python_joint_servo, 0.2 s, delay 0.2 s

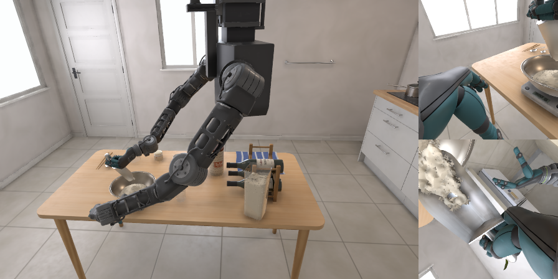R joints 40 34 -85 87 -52 -38 4, 616 -103 280, 97 -23 2, 22 90 -38, 0, tips 18 51 121, 25 53 126, 5 41 119, -10 43 56. L joints 35 19 -50 42 106 -36 -52, 593 125 125, -11 -45 -89, -86 50 -14, 96, tips 15 12 123, 21 -106 124, 4 -106 125, -13 -107 122. Torso joints 652. Base. Camera 263 996 889, -13 -89 -44, -99 15 -2
right.servo_j([0.703, 0.598, -1.479, 1.516, -0.914, -0.667, 0.073])
right.gripper.move(0.000)
right.move_thumb(0.018, 0.051, 0.121)
right.move_index(0.025, 0.053, 0.126)
right.move_middle(0.005, 0.041, 0.119)
right.move_ring(-0.010, 0.043, 0.056)
left.servo_j([0.614, 0.336, -0.868, 0.726, 1.845, -0.634, -0.899])
left.gripper.move(0.096)
left.move_thumb(0.015, 0.012, 0.123)
left.move_index(0.021, -0.106, 0.124)
left.move_middle(0.004, -0.106, 0.125)
left.move_ring(-0.013, -0.107, 0.122)
torso.move(0.652)
base.move(0.000, 0.000, 0.000)

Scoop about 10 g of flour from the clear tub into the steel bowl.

right.servo_j([0.659, 0.633, -1.453, 1.531, -1.094, -0.681, 0.256])
right.move_thumb(0.030, 0.075, 0.106)
right.move_index(0.017, 0.027, 0.112)
right.move_middle(0.005, 0.039, 0.118)
left.servo_j([0.614, 0.337, -0.869, 0.728, 1.844, -0.633, -0.897])
